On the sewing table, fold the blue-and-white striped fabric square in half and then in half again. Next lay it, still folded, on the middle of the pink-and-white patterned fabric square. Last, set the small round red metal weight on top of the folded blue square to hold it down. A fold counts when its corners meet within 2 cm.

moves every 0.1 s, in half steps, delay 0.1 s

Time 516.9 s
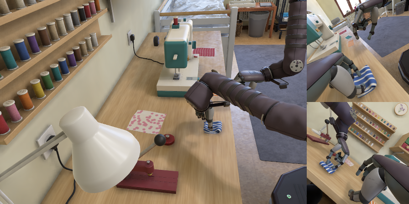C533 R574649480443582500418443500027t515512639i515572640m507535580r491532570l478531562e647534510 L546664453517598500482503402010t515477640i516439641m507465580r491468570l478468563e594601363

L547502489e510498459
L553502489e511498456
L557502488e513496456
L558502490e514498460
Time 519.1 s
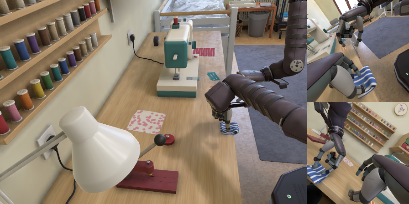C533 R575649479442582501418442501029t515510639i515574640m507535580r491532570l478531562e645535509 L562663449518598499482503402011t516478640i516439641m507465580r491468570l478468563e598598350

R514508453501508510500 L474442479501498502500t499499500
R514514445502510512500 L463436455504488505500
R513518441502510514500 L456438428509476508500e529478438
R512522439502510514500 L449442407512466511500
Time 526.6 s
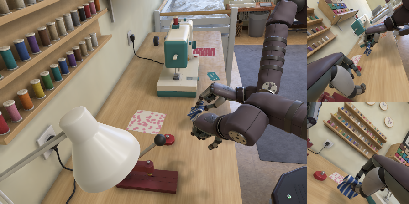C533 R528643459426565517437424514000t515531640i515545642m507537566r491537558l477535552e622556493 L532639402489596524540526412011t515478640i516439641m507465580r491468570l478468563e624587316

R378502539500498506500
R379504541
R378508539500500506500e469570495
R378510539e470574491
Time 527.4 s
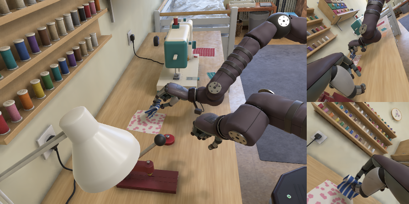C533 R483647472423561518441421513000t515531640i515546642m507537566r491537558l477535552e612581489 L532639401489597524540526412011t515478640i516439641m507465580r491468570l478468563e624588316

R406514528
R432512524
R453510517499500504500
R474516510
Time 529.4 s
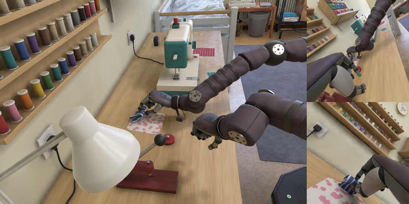C533 R471656475422560517441420513000t515531640i515546642m507537566r491537558l477535552e609600480 L532639401489597524540526412011t515478640i516439641m507465580r491468570l478468563e624588316

R513502496498500494500
R522508491496500489500
R530510488495500485500
R532512488497500484500
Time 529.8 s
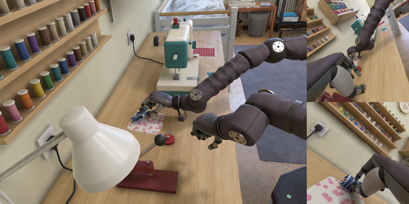C533 R474657473425564516437424514000t515531640i515545642m507537566r491537558l477535552e610596482 L532639401489596524540526412011t515478640i516439641m507465580r491468570l478468563e624588316

R530510488496500482500
R527508491496500482500
R522506495497500484500
R516502497496500489500
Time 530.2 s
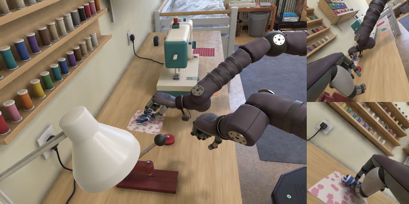C533 R479659472432572515430430515000t515531640i515545642m507537566r491537558l477535552e610591485 L532639401489596524540526412011t515478640i516439641m507465580r491468570l478468563e624588316

R510502499498500492500
R506498500
hold
hold
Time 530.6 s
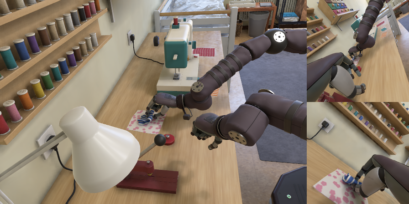C533 R480660471434574514428433516000t515531640i515545642m507537566r491537558l477535552e610590485 L532639401489596524540526412011t515478640i516439641m507465580r491468570l478468563e624588316

hold
R501502502499500496500
R499504503498500492500
R501506502t501509498i502492496m500500502r500498502l501499502
R504502499t501505499i501500498m500500505r500496508l501498505
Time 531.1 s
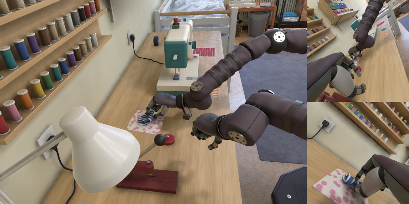C533 R480661471437576514426435516000t515531640i515545642m507537566r491537558l477535552e610590485 L532639401489597524540526412011t515478640i516439641m507465580r491468570l478468563e624588316

R504498499t500494499i499515499m500496510r500498509l501497510
R500494500t500500499i500506498m499498511r500499508
R499492503t500489500i500515499r500499506
R501494502t500495500i500505500m500500503
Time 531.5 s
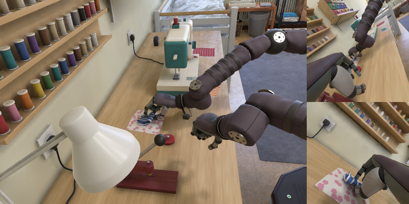C533 R480661471437577514425436516001t515529639i515555640m507534577r491533568l478532562e610590485 L532639401489597524540526412011t515478640i516439641m507465580r491468570l478468563e624588316

R509494501t500491500i500509500m500500502l500500501
R516494499
R528492497
R540492494
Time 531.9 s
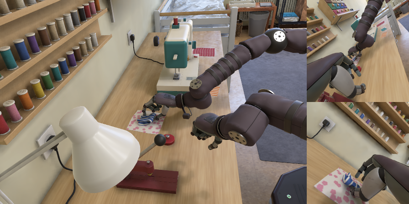C533 R481660471437576514425436517015t515520639i515565640m507535580r491532571l478532563e611588486 L532639401489597524540526412011t515478640i516439641m507465580r491468570l478468563e624588316

R548482493
R553470494499500498500
R553450502499500492500e521430533
R550434513496500482500e529422543
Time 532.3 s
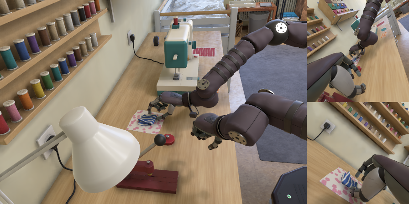C533 R489657469437577513425436517015t515520639i515565640m507535580r491532571l478532563e613578491 L532639401489596524540526412011t515478640i516439641m507465580r491468570l478468563e624588316

R544426532495500470500e534416542
R535426543492500463500e535428543
R523436545491500465500
R515448539493500471500
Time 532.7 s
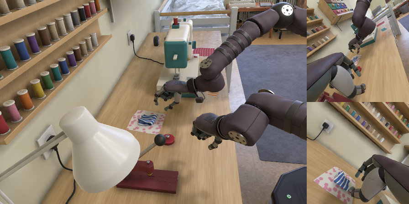C533 R497646475451586512416450519016t515519639i515565640m507535580r491532571l478532563e619565498 L532639402489596524540526412011t515478640i516439641m507465580r491468570l478468563e624588316

R508468525495498483500
R504482513497498490500
hold
hold
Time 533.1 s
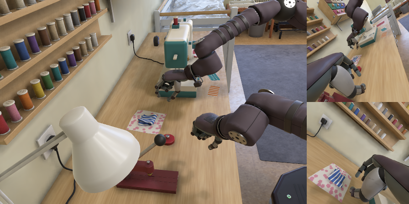C533 R498641478460591509411459519016t515519639i515565640m507535580r491532571l478532563e621563502 L532639401489596524540526412011t515478640i516439641m507465580r491468570l478468563e624588316

hold
Li499499500
Lt500505501i500492501m500499504
Lt500519502i500478502m499496523
Lt500533501i505466502m498466551
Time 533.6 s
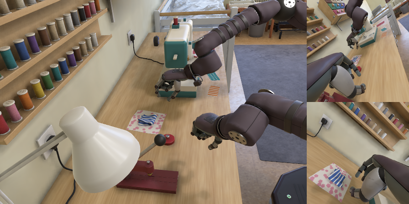C533 R498641478461592509411460519016t515519639i515565640m507535580r491532571l478532563e621563502 L532639402489597524540526412016t515480641i515434642m507465583r491468570l478468563e624588316

Lt501535498i506470500m499444552
Lt500527495i507480499m501435533
Lt500515496i505485497m502466509
Lt500507498m501481501
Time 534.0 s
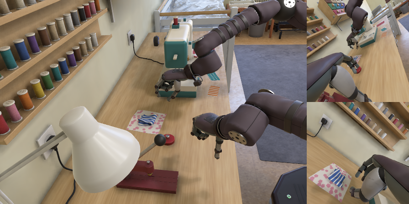C533 R498641479461592509411460519016t515519639i515565640m507535580r491532571l478532563e621563502 L532639402489597524540526412104t515520639i522398642m506403641r491468570l478468563e624588316

Lt500503499m500491500
Lt500496501i500502500m500503500
R521490508499500498500 Lt500485502i500513500m500512500
R547480516498500492500 Lt500483502
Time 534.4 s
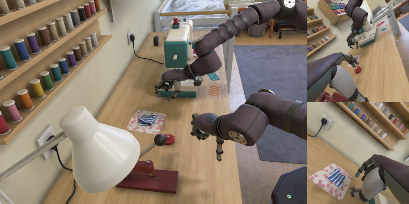C533 R498641478461592509411460519016t515519639i515565640m507535580r491532571l478532563e621562502 L532639402489597524540526412111t515521638i524393641m506397640r491468570l478468563e624588316

R576468528498500486500 Lt500486501i500512500m500512500
R599460533496498482500 Lt500488500i500512500m500512500
R615458537495498478500 L497498509500494500500t500489500i500512500m500512500
R625458542495498477500 L487498519500488500500t500489500i500512500m500512500
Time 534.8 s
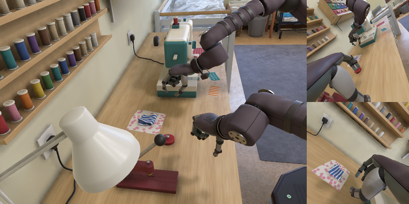C533 R512636483468594507408467520016t515519639i515565640m507535580r491532571l478532563e631551510 L532639402489596524540526412074t515502640i524411641m506414641r491468570l478468563e624587316

R629462543494498475500 L476502535498478501500t500489500i500512500m500512500
R630466545494498475500 L465506547498470501500t500491500i500512500m500512500
R631472542494496475500 L458508558498462501500i500512500m500505500
R632480544494498475500 L451510562501460502500t500496500i500505500m500505500e462406577
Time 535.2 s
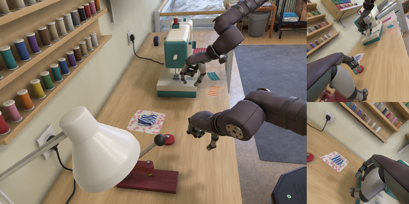C533 R534630490481598504404480520016t515519639i515565640m507535580r491532571l478532563e647539519 L526640407487597522552525418046t515489640i524426641m506429641r491468570l478468563e620578322

R620486539495498477500 L452510560501460502500t500496500i500504500e463418581
R603490534495498478500 L456510554501464502500t500504500l500500499e465454568
R586494527496498482500 L460510553501466502500t500500499
R574494522497498484500 L458514558501464502500t500499500m500501500
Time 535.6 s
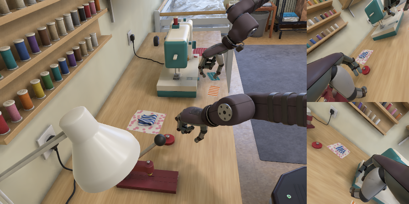C533 R555628497493600501402493519016t515519639i515565640m507535580r491532571l478532563e661533524 L518642417483597518570525433041t515488640i524432641m506432641r491468570l478468562e614568334

R561496518498498488500 L452518561501460504500t500492499i499503499m500503499r500500498l500500499
R540498512 L447520563501458504500t500498500i500501500m500501500r500500501l500500501
R519498507498500494500 L447520563501458504500t500495499i500503499m500502499r500500499l500500499
R506498500 L450520560501460502500t500501500i500499500m500498500r500500501l500500501
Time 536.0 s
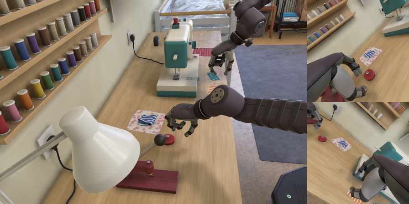C533 R564627500499600501402499518016t515519639i515565640m507535580r491532571l478532563e667530525 L509646427478597513583525451034t515483639i524434640m506434640r491468570l478468562e605582341

L456520554499464503500
R502500499500500500500 L465516543499470503500i500498501
L475514533499478503500
L485508519500486500500
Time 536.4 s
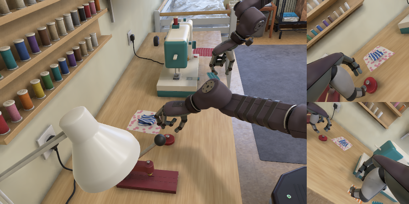C533 R565627500500600500402500518016t515519639i515565640m507535580r491532571l478532563e667531525 L501649436476597509591526469036t515483639i524433641m506432640r491468570l478468563e598590352

L494504508500494500500
hold
L502498499
hold
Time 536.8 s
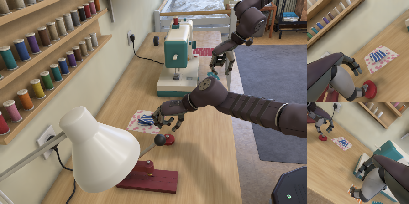C533 R565627500500600500402500518016t515519639i515565640m507535580r491532571l478532563e667531525 L500650438475597507593526472036t515483639i524433641m506432640r491468570l478468563e597590354

hold
hold
hold
L501498497
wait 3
L501518496t500499500i500501499
L501536491t500495500i500503499m500502500r500500499l500500499
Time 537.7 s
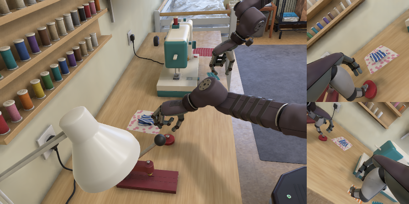C533 R565627500500600500402500518016t515519639i515565640m507535580r491532571l478532563e667531525 L500651438475597507592526472036t515483639i524433641m506432640r491468570l478468563e597591354

L501550491t500500501i500501500m500499500r500500501l500501500
L501544496t500497500i500501500m500501500r500500499l500500499
L502534499t500502500i500499500r500500501l500500501
L502524499i500499500
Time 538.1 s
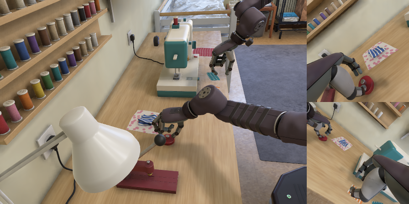C533 R565627500500600500402500518016t515519639i515565640m507535580r491532571l478532563e667531525 L499659437475597507593526472032t515481639i524434640m506433640r491468570l478468562e597596354

L502512499
L502510499
R499500498 Lt500497501i500504501m500504501
hold
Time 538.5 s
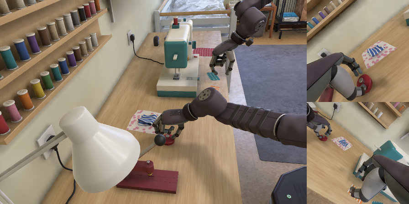C533 R565627500500600500402500518016t515519639i515565640m507535580r491532571l478532563e667531525 L500659437475597507593526472031t515480639i524434641m506434640r491468570l478468563e597596354

Li500505500m500505500
Lt500497500i500506499m500506499
Lt500497500i500506499
Lt500497500i500505500m500505500
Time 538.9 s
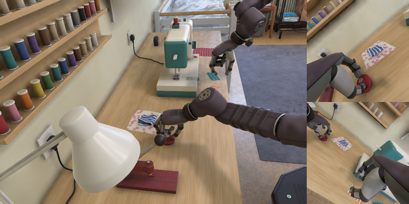C533 R564627500500600500402500518016t515519639i515565640m507535580r491532571l478532563e666531525 L500660437476597507593525472019t515475639i524442640m506442640r491468570l478468563e597596354

Li500504500m500504500
Lt500498500i500504500m500504500
Lt500498501i500505500m500505500
Lt500503501i500505500m500499500
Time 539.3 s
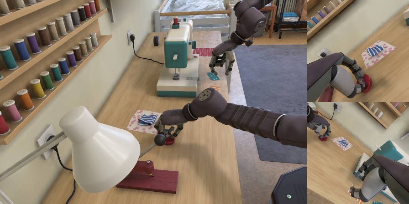C533 R564627500500600500402500518016t515519639i515565640m507535580r491532571l478532563e666531525 L500660437475597507593526472011t516472639i524447640m506446641r491468570l478468563e597596354

Li500505500m500499500
Lt500497499i499501499m500503498r500500499l500500499
Lt500489497i498504497m500508497r500499497l500500497
Lt501482495i498508496m500511496r500500496
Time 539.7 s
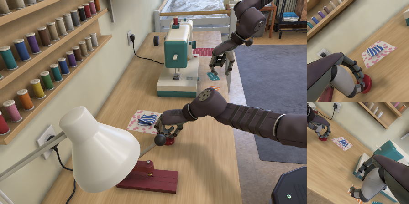C533 R564627500500600500402500518016t515519639i515565640m507535580r491532571l478532563e666531525 L500660437475597507593526472009t515471638i523449640m506446640r491468569l478468562e597597354

Lt501482495i498509496m499510496r500500496l500500497
Lm499510495r500500496l500499497
Lm499510495r500499496l500499497
Lr500499497l500499497
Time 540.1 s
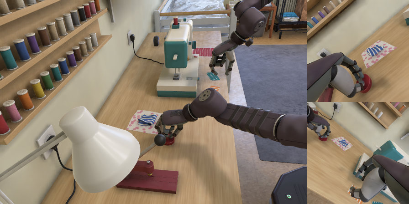C533 R564627500500600500402500518016t515519639i515565640m507535580r491532571l478532563e666531525 L500660437475597507592526472006t515470638i523450640m506447640r491467564l478468558e597597354

Lm500510495r500499497l500499497
Lr500499497l500499497
L499502498
L499494498r500499497l500499498
L501486497
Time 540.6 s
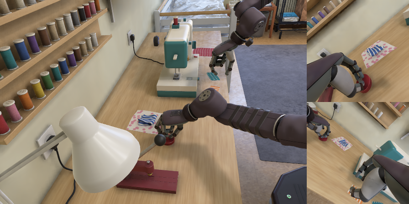C533 R564627500500600500402500518016t515519639i515565640m507535580r491532571l478532563e666531525 L500660437475597507593526472006t515470638i523450640m506447640r491466560l478466554e597597354

L501474497
L502460499t501483495r500498499l499499499
L503450501
L503446501
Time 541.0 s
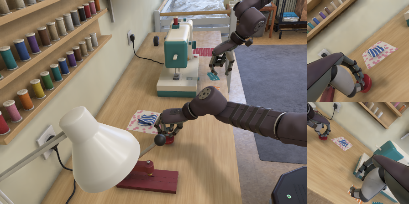C533 R564627500500600500402500518016t515519639i515565640m507535580r491532571l478532563e667531525 L499656436475597507593526472006t515470639i523450640m506447640r491464558l477465553e597593353

L503450501
L502456499
L502472499
hold
